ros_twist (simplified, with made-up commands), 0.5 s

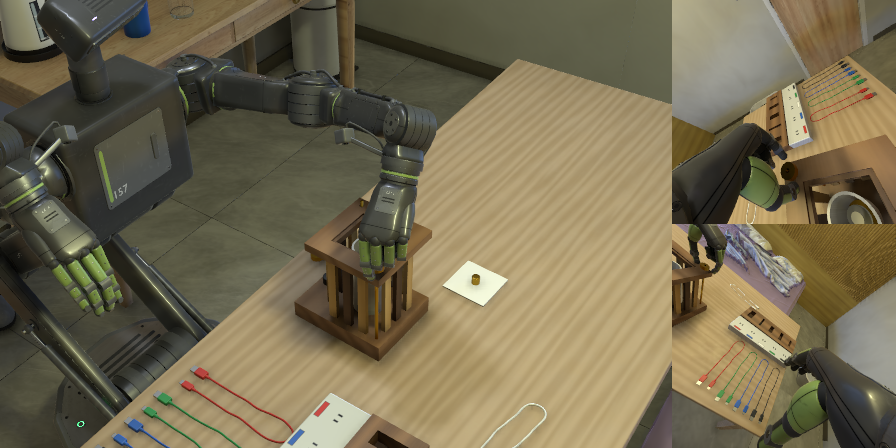R 369 -328 306, 0 0 -100, 100 0 0, 96, tips 15 -12 123, 21 106 124, 4 106 125, -13 107 122, -28 104 102. L 627 22 212, -1 0 -100, -25 97 0, 21, tips 15 -22 124, 15 -72 125, 6 -44 74, -10 -40 66, -21 -39 59. Base. Camera 1195 -809 1128, -47 61 -64, 80 59 -3

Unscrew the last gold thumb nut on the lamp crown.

right_twist: {linear: {x: 0.000, y: 0.001, z: 0.000}, angular: {x: 0.00, y: 0.00, z: 0.00}}
right_gripper: {position: 0.096}
right_thumb: {thumb_x: 0.000, thumb_y: 0.000, thumb_z: 0.000}
right_index: {index_x: 0.000, index_y: 0.000, index_z: 0.000}
right_middle: {middle_x: 0.000, middle_y: 0.000, middle_z: 0.000}
right_ring: {ring_x: 0.000, ring_y: 0.000, ring_z: 0.000}
right_little: {little_x: 0.000, little_y: 0.000, little_z: 0.000}
left_twist: {linear: {x: 0.000, y: 0.001, z: 0.000}, angular: {x: 0.00, y: -0.01, z: -0.01}}
left_gripper: {position: 0.013}
left_thumb: {thumb_x: 0.000, thumb_y: -0.012, thumb_z: 0.000}
left_index: {index_x: 0.000, index_y: 0.007, index_z: 0.000}
left_middle: {middle_x: 0.000, middle_y: 0.000, middle_z: 0.000}
left_ring: {ring_x: 0.000, ring_y: 0.000, ring_z: 0.000}
left_little: {little_x: 0.000, little_y: 0.000, little_z: 0.000}
cmd_vel: {linear: {x: 0.000, y: 0.000}, angular: {z: 0.000}}
